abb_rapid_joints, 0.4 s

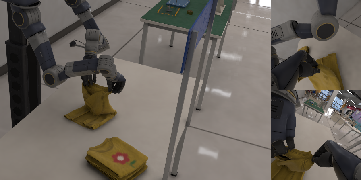R joints 6 38 -3 78 46 -111 -60, 489 -115 174, -16 8 -98, 21 98 5, 0, tips 17 44 125, 18 51 125, 4 51 127, -12 47 121, -28 49 109. L joints 6 33 -63 105 32 -79 -11, 354 -116 168, 14 1 -99, -21 98 -2, 0, tips 15 -41 126, 21 -51 126, 7 -50 127, -13 -47 122, -28 -49 109. Torso joints 656. Base. Camera 1102 -1484 1051, -29 82 -50, 91 39 11
T_ROB_R: MoveAbsJ [6.4,37.6,-2.6,77.6,46.0,-110.8,-60.1], vmax, fine, tool0;
T_ROB_R: g_MoveTo 0.0;
T_ROB_R: Set_thumb [17.2,44.1,124.7];
T_ROB_R: Set_index [17.6,50.8,125.5];
T_ROB_R: Set_middle [4.2,50.7,127.3];
T_ROB_R: Set_ring [-12.4,47.1,121.5];
T_ROB_R: Set_little [-28.1,49.2,109.0];
T_ROB_L: MoveAbsJ [5.7,33.3,-63.0,105.4,32.1,-78.6,-10.9], vmax, fine, tool0;
T_ROB_L: g_MoveTo 0.0;
T_ROB_L: Set_thumb [14.9,-40.7,125.8];
T_ROB_L: Set_index [21.2,-51.3,125.9];
T_ROB_L: Set_middle [6.5,-49.9,127.1];
T_ROB_L: Set_ring [-13.0,-47.4,122.3];
T_ROB_L: Set_little [-28.1,-49.1,109.1];
Set_torso [655.5];
Set_base [0.0,0.0,0.0];

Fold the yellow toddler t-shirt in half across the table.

T_ROB_R: MoveAbsJ [12.4,33.4,0.4,76.4,49.0,-111.0,-68.7], vmax, fine, tool0;
T_ROB_R: Set_thumb [18.6,70.1,112.8];
T_ROB_R: Set_index [19.1,36.2,119.4];
T_ROB_R: Set_middle [5.0,39.9,121.6];
T_ROB_R: Set_little [-28.0,49.2,109.0];
T_ROB_L: MoveAbsJ [-4.2,37.0,-62.6,97.0,29.5,-78.0,-4.4], vmax, fine, tool0;
T_ROB_L: Set_thumb [18.5,-72.1,112.4];
T_ROB_L: Set_index [19.5,-32.7,117.7];
T_ROB_L: Set_middle [5.2,-39.0,121.2];
T_ROB_L: Set_ring [-12.8,-46.7,122.0];
T_ROB_L: Set_little [-27.9,-49.8,109.1];
Set_base [0.2,0.0,0.0];
